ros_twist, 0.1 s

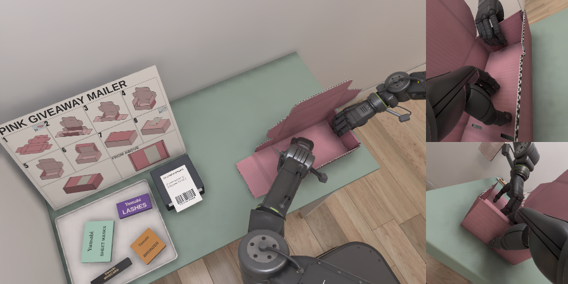R 534 -76 803, 0 27 -96, -1 96 27, 8, tips 13 37 105, 16 56 104, 3 58 103, -11 58 101, -24 64 91. L 518 88 795, -3 -3 -100, -62 79 0, 46, tips 13 -10 105, 17 -70 105, 3 -67 105, -10 -69 102, -24 -71 91. Base. Camera 295 489 1738, 38 -17 -91, -43 -90 0

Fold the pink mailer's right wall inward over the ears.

right_twist: {linear: {x: -0.004, y: 0.002, z: -0.004}, angular: {x: 0.00, y: 0.00, z: 0.00}}
right_gripper: {position: 0.000}
right_thumb: {thumb_x: 0.000, thumb_y: 0.000, thumb_z: 0.000}
right_index: {index_x: 0.000, index_y: 0.000, index_z: 0.000}
right_middle: {middle_x: 0.000, middle_y: 0.000, middle_z: 0.000}
right_ring: {ring_x: 0.000, ring_y: 0.000, ring_z: 0.000}
right_little: {little_x: 0.000, little_y: 0.000, little_z: 0.000}
left_twist: {linear: {x: 0.000, y: 0.000, z: 0.000}, angular: {x: 0.00, y: 0.00, z: 0.00}}
left_gripper: {position: 0.048}
left_thumb: {thumb_x: 0.000, thumb_y: 0.000, thumb_z: 0.000}
left_index: {index_x: 0.013, index_y: 0.021, index_z: 0.000}
left_middle: {middle_x: 0.000, middle_y: 0.000, middle_z: 0.000}
left_ring: {ring_x: 0.000, ring_y: 0.000, ring_z: 0.000}
left_little: {little_x: 0.000, little_y: 0.000, little_z: 0.000}
cmd_vel: {linear: {x: 0.000, y: 0.000}, angular: {z: 0.00}}
